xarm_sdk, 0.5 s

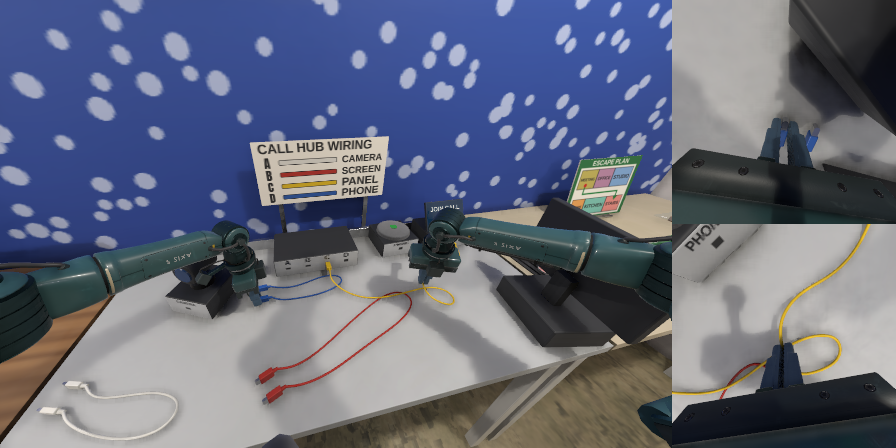R 506 -349 45, 20 -7 -98, -35 -94 0, 3. L 557 107 16, 1 -9 -100, 99 11 0, 11. Base. Camera 117 -18 506, 83 -17 -53, -20 -98 0
right.set_servo_cartesian([506.5, -349.4, 44.6, -179.9, -12.0, -20.6])
right.set_gripper_position(26)
left.set_servo_cartesian([557.0, 107.2, 16.1, -179.9, 5.0, 96.2])
left.set_gripper_position(83)
base.move(0.0, 0.0, 0.0)

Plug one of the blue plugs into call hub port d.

right.set_servo_cartesian([561.3, -322.6, 45.8, -180.0, -11.8, -40.7])
right.set_gripper_position(0)
left.set_servo_cartesian([557.0, 107.2, 15.9, -179.9, 5.1, 96.2])
left.set_gripper_position(0)
